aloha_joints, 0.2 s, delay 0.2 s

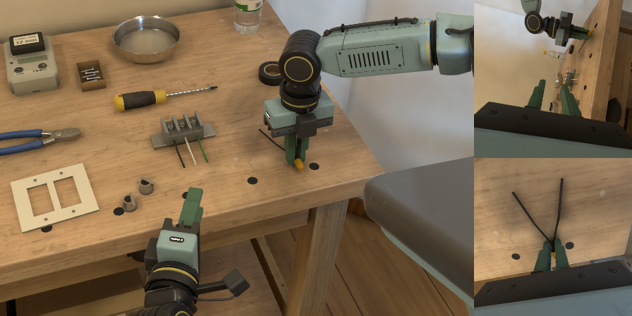R joints -45 115 28 90 111 -73 56, 418 -486 20, -5 4 -100, -71 -71 1, 10. L joints 90 9 -107 91 121 20 59, 472 -217 130, 31 -95 0, 1 0 -100, 30. Torso joints 211. Camera 166 287 813, 30 -64 -71, -89 -45 2
[1.564, 0.151, -1.870, 1.592, 2.117, 0.351, 1.031, 0.27, -0.788, 2.004, 0.492, 1.567, 1.942, -1.283, 0.978, 0.09, 0.211]

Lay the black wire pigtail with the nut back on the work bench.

[1.564, 0.151, -1.870, 1.592, 2.116, 0.350, 1.031, 0.27, -0.800, 2.004, 0.489, 1.567, 1.940, -1.268, 0.983, 0.25, 0.211]
